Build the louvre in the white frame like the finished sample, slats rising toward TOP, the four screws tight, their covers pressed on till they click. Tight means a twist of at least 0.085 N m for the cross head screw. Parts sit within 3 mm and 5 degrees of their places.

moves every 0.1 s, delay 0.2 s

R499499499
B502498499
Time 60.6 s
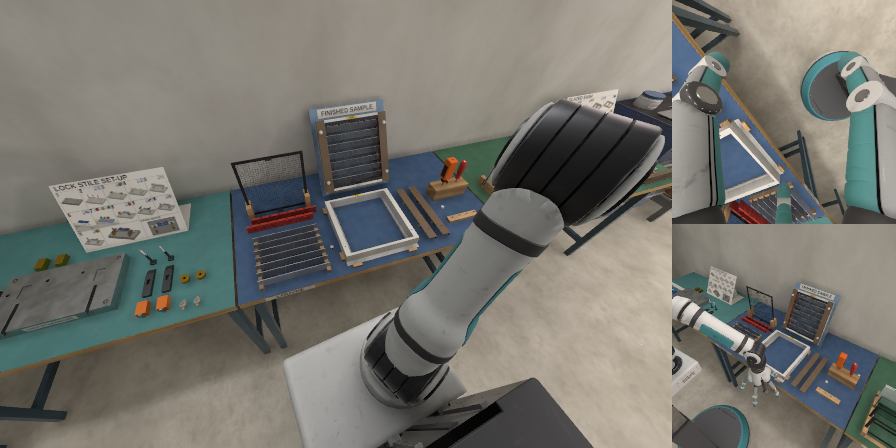C550 R620648365500600500408500460158t500410647i585472647m553573647r447573647l415472647e556534305

B509493498
R500500501 B518486497
B527479495
B534473493
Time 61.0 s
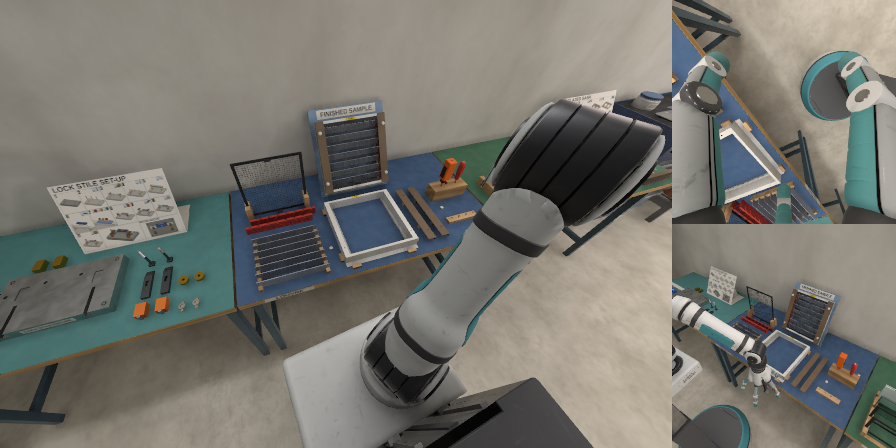C550 R620647366500600500408500460158t500410647i585472647m553573647r447573647l415472647e556534306

B541467491
B546463490
B550460490
B552459489
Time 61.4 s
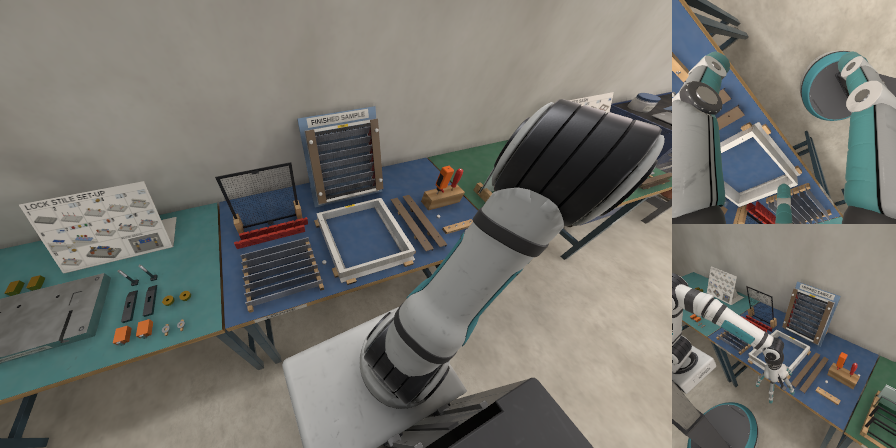C550 R620648365500600500408500460158t500410647i585472647m553573647r447573647l415472647e555534303

B552458489
B551459489
B549461490
B545464491
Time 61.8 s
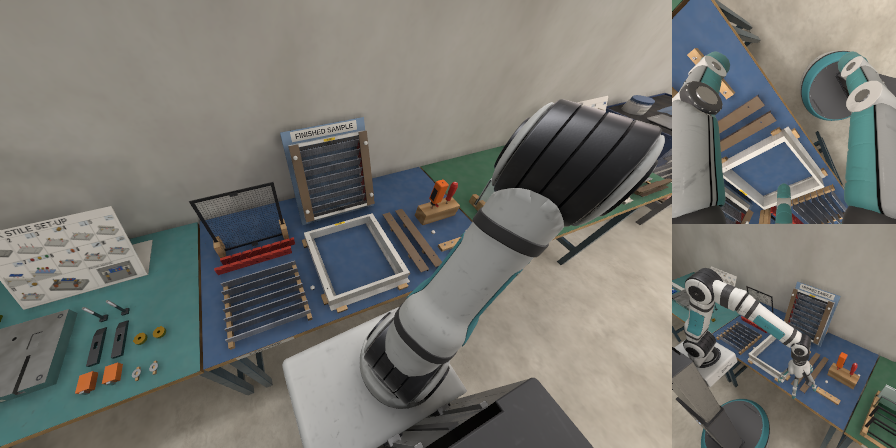C550 R620648365500600500408500460158t500410647i585472647m553573647r447573647l415472647e555534302

B540468492
B533474493
B525480494
B516487496
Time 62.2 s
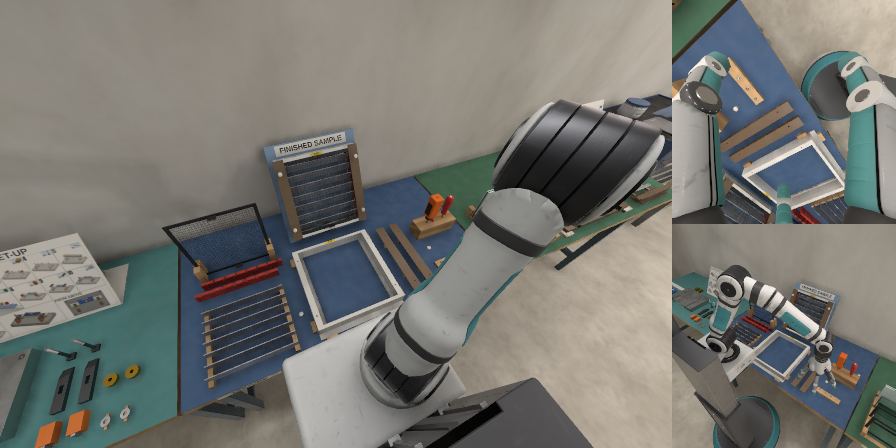C550 R620648365500600500408500460158t500410647i585472647m553573647r447573647l415472647e555534302

B508494498
hold
hold
hold
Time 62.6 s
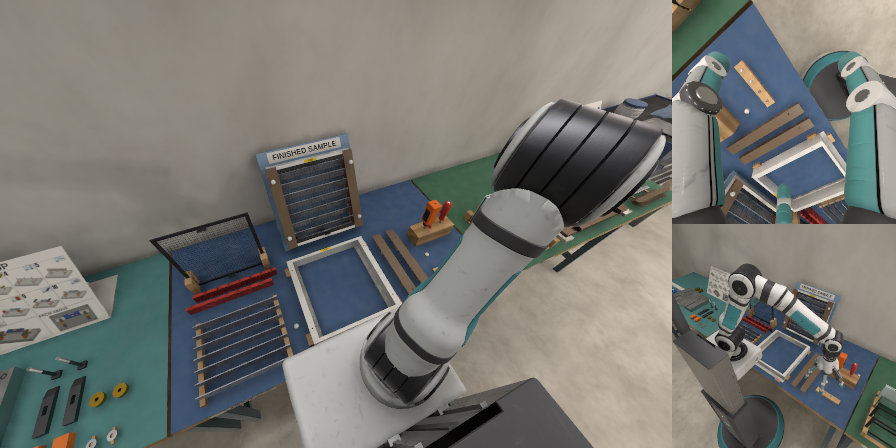C550 R620648364500600500408500460158t500410647i585472647m553573647r447573647l415472647e555534304

hold
hold
hold
hold
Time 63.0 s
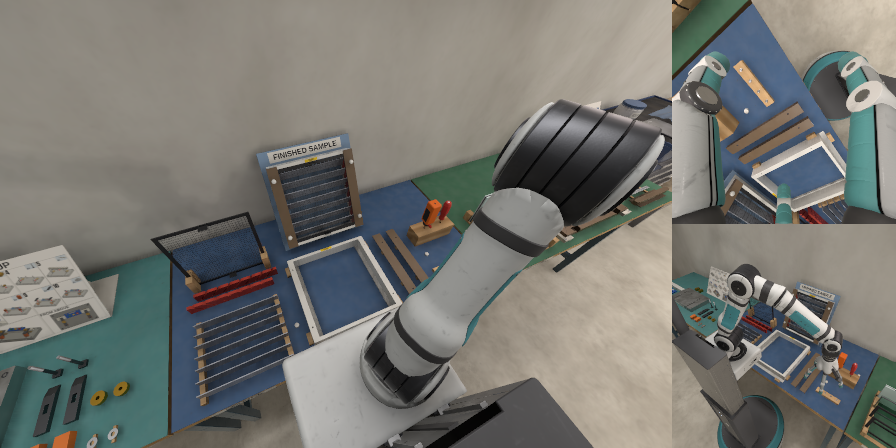C550 R620648365500600500408500460158t500410647i585472647m553573647r447573647l415472647e556534305

hold
Ri503499499l497499499
Ri512496494l488496494
Ri519494489l481494489
Ri516495491l484495491
Ri513496491l487496491
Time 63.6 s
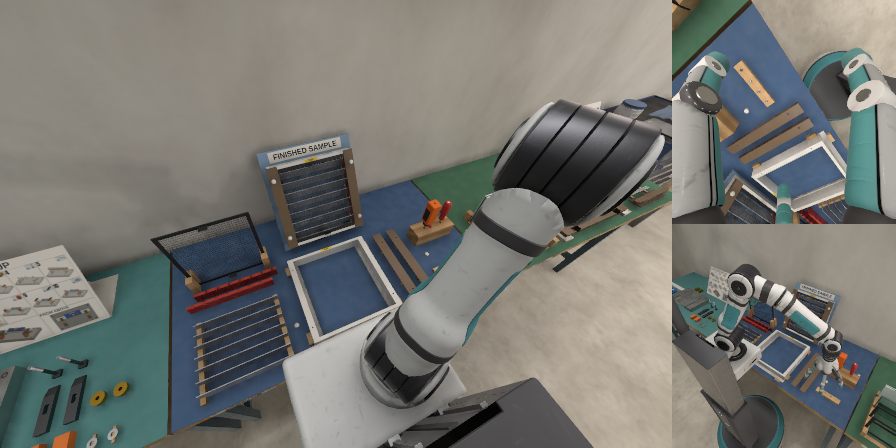C550 R620648365500600500408500460158t500410647i592470644m553573647r447573647l408470644e556534305

Ri512496491l488496491
hold
hold
R493501501500504500500t500501500m499499500r501499500
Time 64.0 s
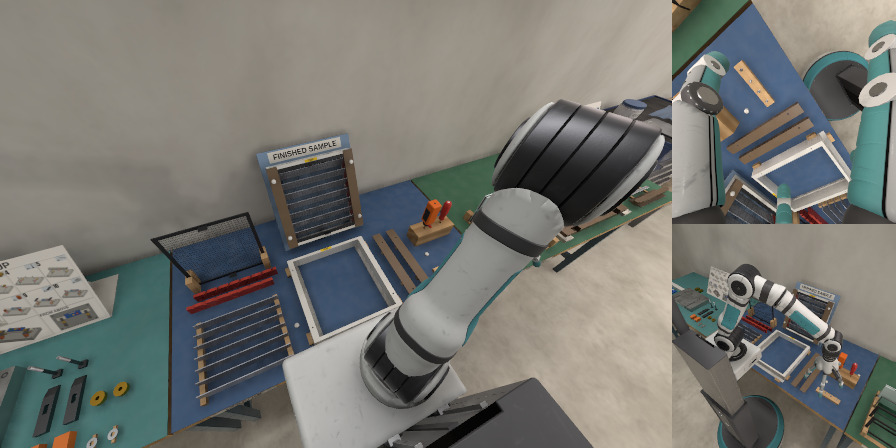C550 R620648365500600500408500460158t500410647i609465633m553573647r447573647l391465633e556534305

R486502503500508500500t500505500m497496500r503496500
R478503504500513500500t500508500m495494500r505494500
R473504504500517500500t500510500m494492500r506492500
R470505505500518500500t500510500m494492500r506492500
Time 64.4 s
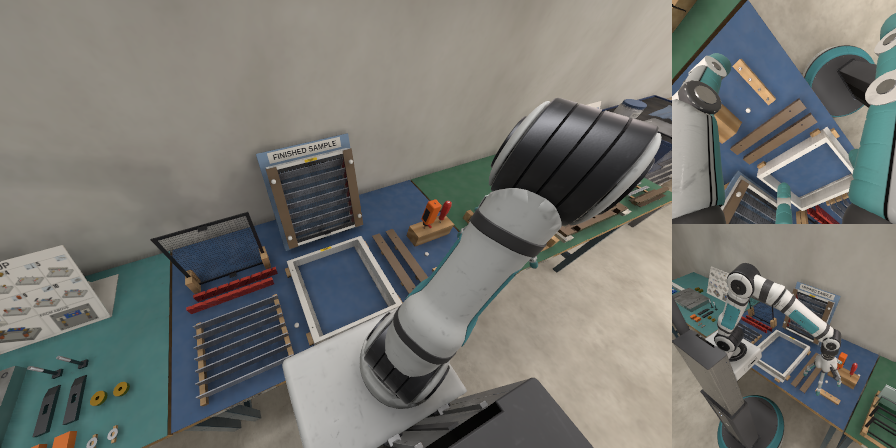C550 R616649366500600500405500467157t500413647i612463629m551570647r449570647l388463629e554533305

R469505505500518500500t500508500m494491500r506491500
R469505505500518500500t500507500m494491500r506491500
R469504506500518500500t500505500m494491500r506491500
R469504506500518501500t500506500m494491500r506491500
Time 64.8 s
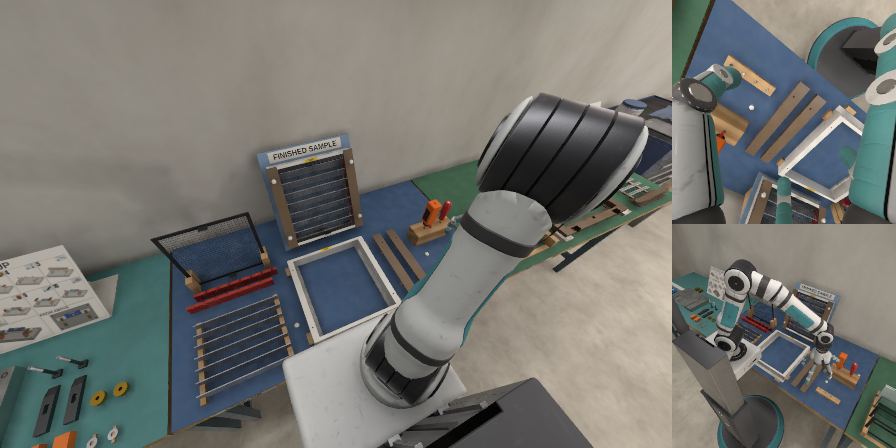C550 R604651368500600500400500494133t500425647i612463629m543560647r457560647l388463629e550532304

R469505506500518501500t500506500m493491500r507491500
R470505506501518500500t500507500m497497500r503497500
R469505506501518500500t500508500m497497500r503497500
R469505506500518500500t500509500m498497500r502497500
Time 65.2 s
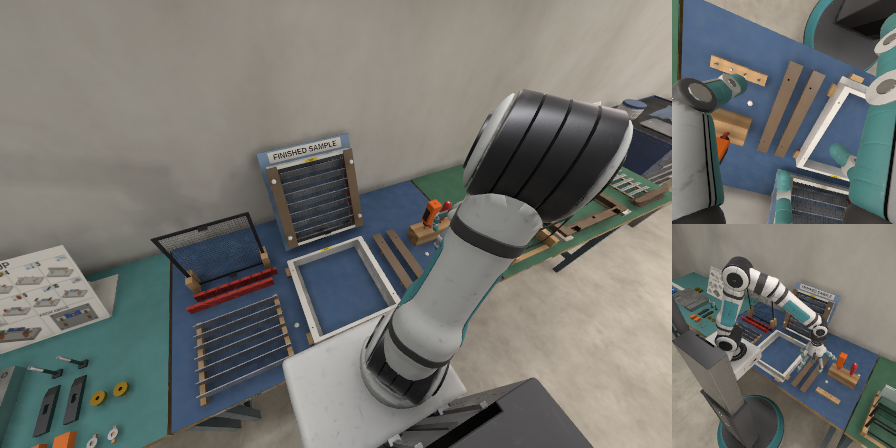C550 R590653371500600500402500521111t500432647i612463629m536549647r464549647l388463629e545531303

R471505506500518501500t500499500m499498500r501498500
R476504504500515501500t500508500i497501503m493490499r507490499l503501503
R483503502500510500500t500498500i501500500m499499500r501499500l499500500
R491501501500505500500t500503500
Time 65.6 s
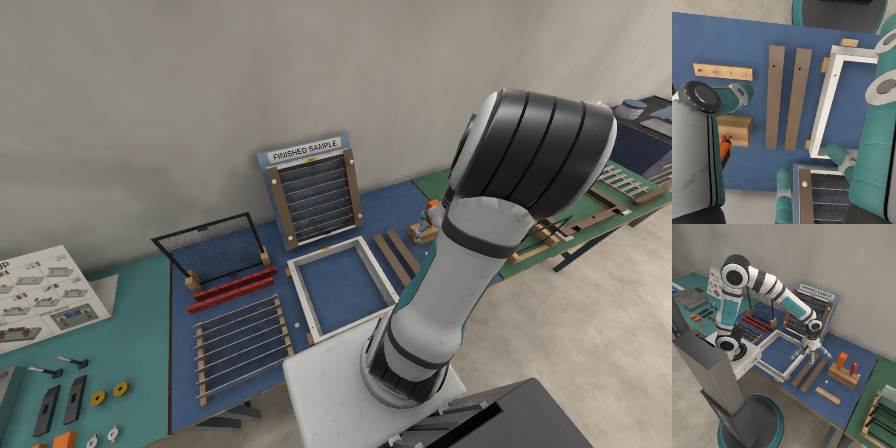C550 R578656374500600500411500546103t500438647i612463629m534547647r466547647l388463629e542530303

Rt500501500
hold
hold
hold
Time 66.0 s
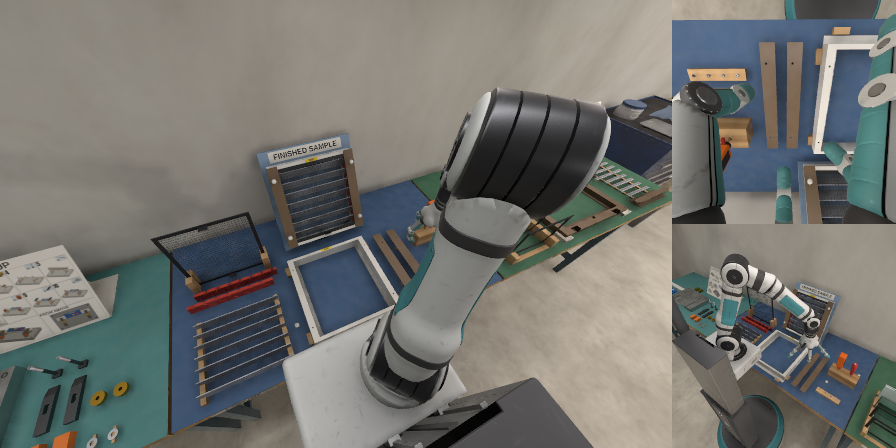C550 R574656374500600500415500552098t500442647i612464630m533546647r467546647l388464630e540530303

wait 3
R492503498500503500500t500503500m498497500r502497500
R482508497500506500500t500507500m496494500r504494500
R471513496501508500500t500510500m494492500r506492500
R463516496501510500500t500511500m493491500r507491500
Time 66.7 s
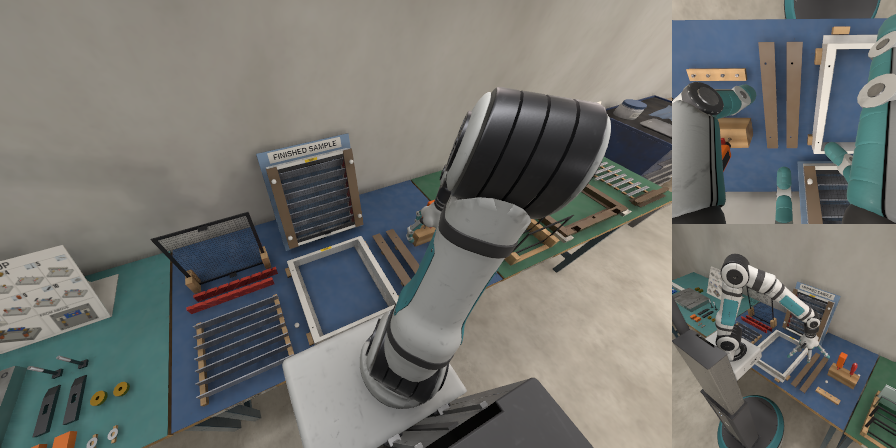C550 R573657374500600500415500553097t500443647i612464630m533546647r467546647l388464630e540530303

R459517496500511500500t500512500m493490500r507490500
R460517496500512501500t500512500m493490500r507490500
R460518496500512501500t500512500m493490500r507490500
R460519496500512501500t500508498i500500499m496494498r504494498l500500499
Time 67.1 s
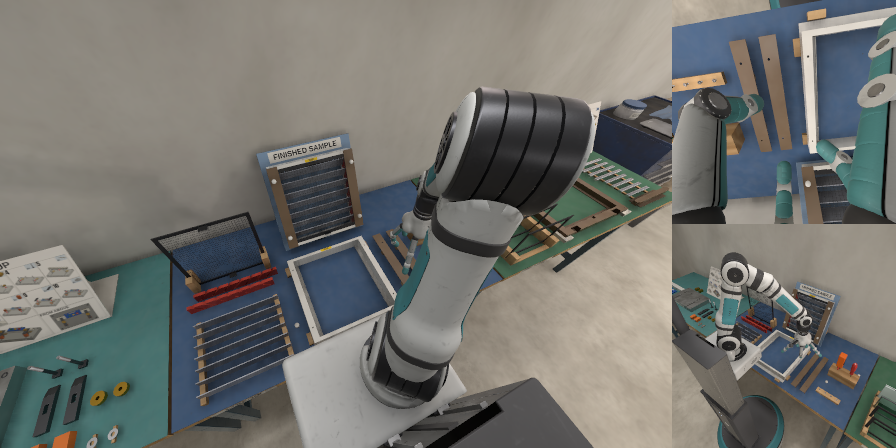C550 R559664373501600500424500565073t500456647i612464630m526536647r474536647l388464630e537529304

R459518498500511500500t500502499i501499499m499499499r501499499l499500499
R460518498500511500500t500501500m499498500r501498500
R461518498500511501500t500509497i501500499m495494498r505494498l499499499
R461518498501512501500t500500501i502500498m500500501r500500501l497499497
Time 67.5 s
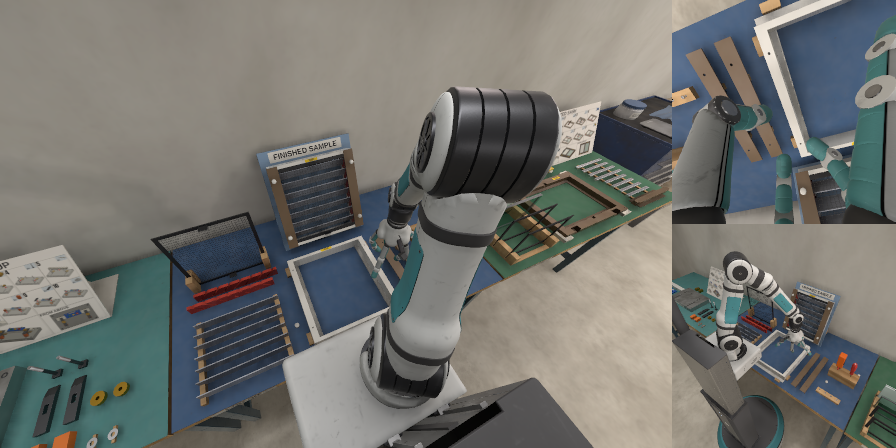C550 R541672372501600500437501577051t500467646i610464632m520527646r480527646l390464632e533530308

R461517497501512501500t500502500i501500499m499499500r501499500
R462516495500511501500t500496502m502502501r498502501
R469513495500509501500l497499497
R478509497500506501500
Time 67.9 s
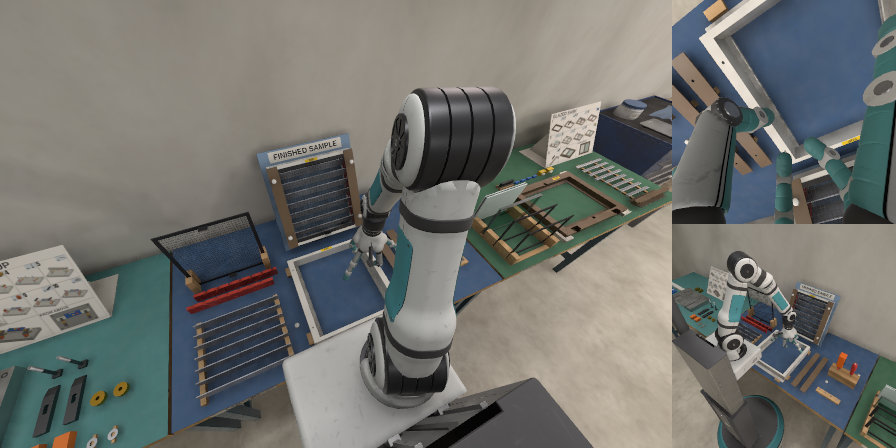C550 R524680371501600500451500587047t500469646i612464630m519526646r481526646l389464631e527533314

R489504498500503501500t500499500
R497501499
hold
hold
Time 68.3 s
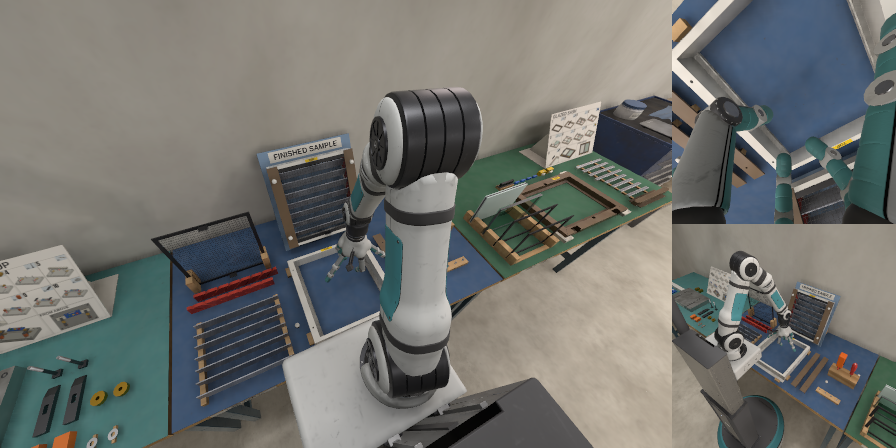C550 R514684370501600500460500592049t500468647i613464629m519526646r481526646l389464631e523534317

hold
hold
hold
R502499500
